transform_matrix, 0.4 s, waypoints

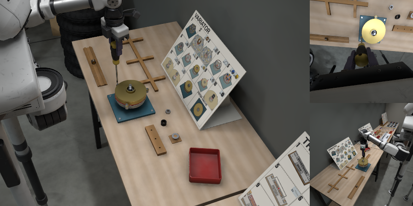R 537 275 1094, 0 0 -100, 31 -95 0, 31. Base. Camera 248 -831 1982, 26 64 -72, 93 -36 3
matrix: 0.952 0.308 -0.002 0.537 0.308 -0.951 0.003 0.275 -0.001 -0.004 -1.000 1.094; gripper: 0.031
base: 0.000 0.000 0.000

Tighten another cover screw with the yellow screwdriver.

matrix: 0.298 0.955 -0.004 0.536 0.955 -0.298 0.001 0.277 0.000 -0.004 -1.000 1.096; gripper: 0.000
